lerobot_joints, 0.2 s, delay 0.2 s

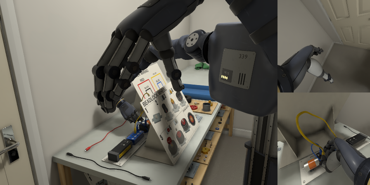R joints 33 80 -78 65 -46 93 80, 205 -518 72, -62 14 -77, 17 98 4, 1, tips 18 34 106, 20 57 108, 7 45 63, -10 43 56, -22 42 51. L joints 81 34 -33 96 53 -115 35, 575 236 502, 0 0 -100, -100 0 0, 96, tips 15 12 123, 21 -106 124, 4 -106 125, -13 -107 122, -28 -104 102. Torso joints 830. Camera 718 513 600, -42 -86 -31, -89 45 -4
{"right_j1.pos": 33.3, "right_j2.pos": 80.1, "right_j3.pos": -78.2, "right_j4.pos": 64.8, "right_j5.pos": -46.3, "right_j6.pos": 92.6, "right_j7.pos": 79.6, "right_grip.pos": 1, "right_thumb_x.pos": 17.9, "right_thumb_y.pos": 34.5, "right_thumb_z.pos": 105.9, "right_index_x.pos": 19.7, "right_index_y.pos": 56.9, "right_index_z.pos": 108.3, "right_middle_x.pos": 6.5, "right_middle_y.pos": 44.5, "right_middle_z.pos": 63.0, "right_ring_x.pos": -10.0, "right_ring_y.pos": 42.5, "right_ring_z.pos": 56.0, "right_little_x.pos": -21.9, "right_little_y.pos": 41.7, "right_little_z.pos": 50.7, "left_j1.pos": 81.2, "left_j2.pos": 34.1, "left_j3.pos": -33.4, "left_j4.pos": 96.5, "left_j5.pos": 52.7, "left_j6.pos": -115.2, "left_j7.pos": 34.8, "left_grip.pos": 100, "left_thumb_x.pos": 15.1, "left_thumb_y.pos": 12.0, "left_thumb_z.pos": 123.1, "left_index_x.pos": 21.1, "left_index_y.pos": -105.7, "left_index_z.pos": 124.2, "left_middle_x.pos": 4.0, "left_middle_y.pos": -106.2, "left_middle_z.pos": 125.3, "left_ring_x.pos": -12.5, "left_ring_y.pos": -106.9, "left_ring_z.pos": 121.5, "left_little_x.pos": -28.1, "left_little_y.pos": -104.4, "left_little_z.pos": 102.2, "t1.pos": 830.2}

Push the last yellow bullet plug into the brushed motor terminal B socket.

{"right_j1.pos": 33.1, "right_j2.pos": 79.6, "right_j3.pos": -78.3, "right_j4.pos": 64.1, "right_j5.pos": -46.3, "right_j6.pos": 92.3, "right_j7.pos": 79.1, "right_grip.pos": 0, "right_thumb_x.pos": 18.6, "right_thumb_y.pos": 41.4, "right_thumb_z.pos": 102.8, "right_index_x.pos": 20.5, "right_index_y.pos": 49.0, "right_index_z.pos": 103.4, "right_middle_x.pos": 6.5, "right_middle_y.pos": 44.6, "right_middle_z.pos": 62.9, "right_ring_x.pos": -10.1, "right_ring_y.pos": 42.8, "right_ring_z.pos": 56.0, "right_little_x.pos": -21.5, "right_little_y.pos": 41.7, "right_little_z.pos": 50.6, "left_j1.pos": 81.2, "left_j2.pos": 34.1, "left_j3.pos": -33.4, "left_j4.pos": 96.5, "left_j5.pos": 52.7, "left_j6.pos": -115.2, "left_j7.pos": 34.8, "left_grip.pos": 100, "left_thumb_x.pos": 15.1, "left_thumb_y.pos": 12.0, "left_thumb_z.pos": 123.1, "left_index_x.pos": 21.1, "left_index_y.pos": -105.7, "left_index_z.pos": 124.2, "left_middle_x.pos": 4.0, "left_middle_y.pos": -106.2, "left_middle_z.pos": 125.3, "left_ring_x.pos": -12.5, "left_ring_y.pos": -106.9, "left_ring_z.pos": 121.5, "left_little_x.pos": -28.1, "left_little_y.pos": -104.4, "left_little_z.pos": 102.2, "t1.pos": 830.2}
